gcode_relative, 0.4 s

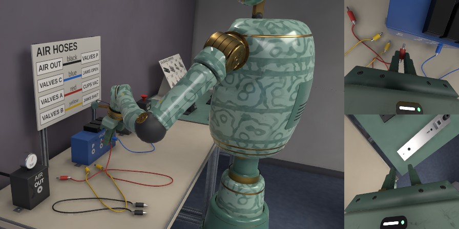R 338 -429 149, 30 -16 -94, -17 -98 11, 34. L 456 312 102, 32 2 -95, 27 -96 7, 14. Base. Camera -381 1147 625, 52 -79 -32, -82 -56 6

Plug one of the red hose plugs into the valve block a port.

T2 G91 G1 X1.3 Y-6.8 Z-1.9 A0.0 B0.1 C-0.3 S0.4
